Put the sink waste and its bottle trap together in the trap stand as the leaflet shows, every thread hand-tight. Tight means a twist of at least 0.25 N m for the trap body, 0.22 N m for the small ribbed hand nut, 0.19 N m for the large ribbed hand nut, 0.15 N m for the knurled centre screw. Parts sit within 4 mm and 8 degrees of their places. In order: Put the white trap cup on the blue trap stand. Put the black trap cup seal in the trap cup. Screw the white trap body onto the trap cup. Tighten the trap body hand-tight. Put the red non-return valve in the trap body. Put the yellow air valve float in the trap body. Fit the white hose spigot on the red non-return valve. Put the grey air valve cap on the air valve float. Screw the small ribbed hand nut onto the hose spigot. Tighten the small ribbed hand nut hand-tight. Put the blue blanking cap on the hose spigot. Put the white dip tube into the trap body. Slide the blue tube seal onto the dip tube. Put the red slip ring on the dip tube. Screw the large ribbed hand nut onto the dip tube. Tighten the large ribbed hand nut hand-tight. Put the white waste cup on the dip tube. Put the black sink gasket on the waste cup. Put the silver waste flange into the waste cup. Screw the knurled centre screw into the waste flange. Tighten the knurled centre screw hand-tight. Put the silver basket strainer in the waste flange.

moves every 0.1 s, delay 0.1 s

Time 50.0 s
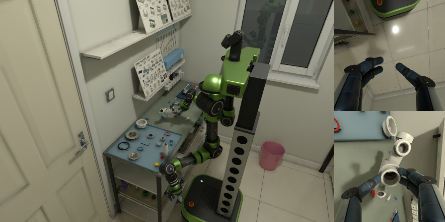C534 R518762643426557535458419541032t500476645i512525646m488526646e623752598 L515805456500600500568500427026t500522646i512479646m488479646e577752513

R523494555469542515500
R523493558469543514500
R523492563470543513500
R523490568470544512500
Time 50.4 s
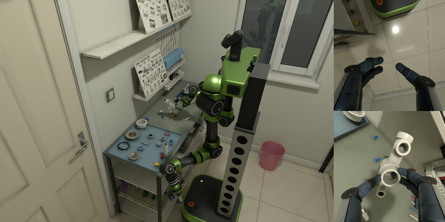C534 R526760661436561547498437578032t500476645i512525646m488526646e619753596 L515805456500600500568500427026t500522646i512479646m488479646e577752513

R523490574471544510500
R522488580472544508500
R520487586473542504500
R518486589475539502500
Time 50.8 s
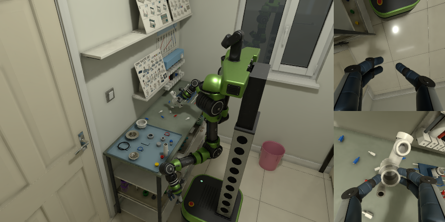C534 R533757685453571553543466584032t500476645i512525646m488526646e610753605 L515805456500600500568500427026t500522646i512479646m488479646e577752513

R516485591477535500500
R515484591479532499500
R514483592479530497500
R513483591478528494500
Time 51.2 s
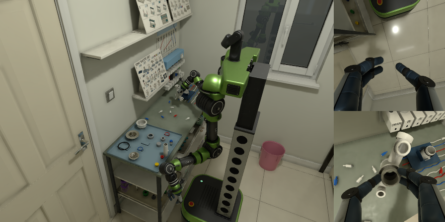C534 R538754714473584547572486568032t500476645i512525646m488526646e599748629 L515805456500600500568500427026t500522646i512479646m488479646e577752513

R511485582474524490500
R509486570469521486500
R507488554469517486500
R505489539472512487500
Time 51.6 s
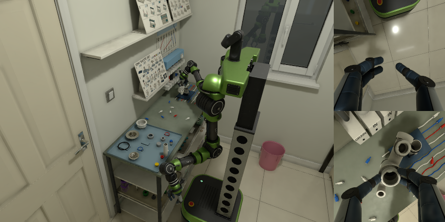C534 R542750739492597524587495549032t500476645i512525646m488526646e591733657 L515805456500600500568500427026t500522646i512479646m488479646e577752513

R504492524480508490500
hold
hold
hold
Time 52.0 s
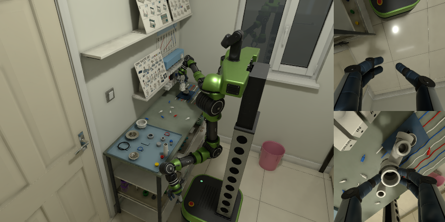C534 R543749747504600502591496542032t500476645i512525646m488526646e586714674 L515805456500600500568500427026t500522646i512479646m488479646e577752513

R500498499
hold
hold
Rt500526490i500477492 B500495500
B501484500
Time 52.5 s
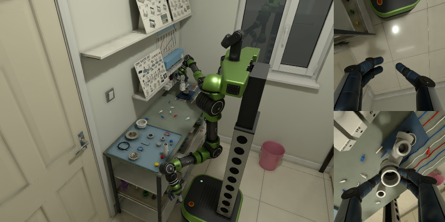C534 R543749747504600502591496542032t500476645i512525646m488526646e586713675 L515805456500600500568500427026t500522646i512479646m488479646e577752513

B501470500
B502458500
B502451500
R503501503499500500500 B502451500
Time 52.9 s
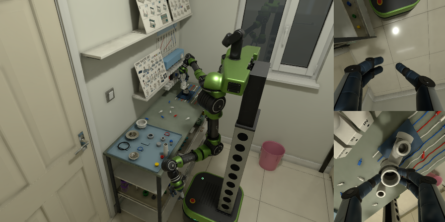C534 R547748756504600502591495542032t500476645i512525646m488526646e590713685 L520806465500600500568500427026t500522646i512479646m488479646e582752523

B502458500
B501470500
B500485500
hold
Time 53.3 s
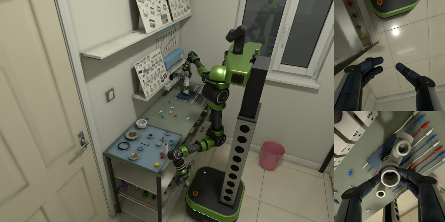C534 R556749775504600501591496542032t500476645i512525646m488526646e598713702 L528805484500600499568499427026t500522646i512479646m488479646e589752540

hold
hold
hold
hold
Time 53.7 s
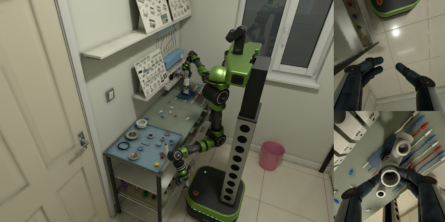C534 R555748773504600502590495542032t500476645i512525646m488526646e598713702 L528806482500600500568500427026t500522646i512479646m488479646e590752540

hold
hold
hold
hold
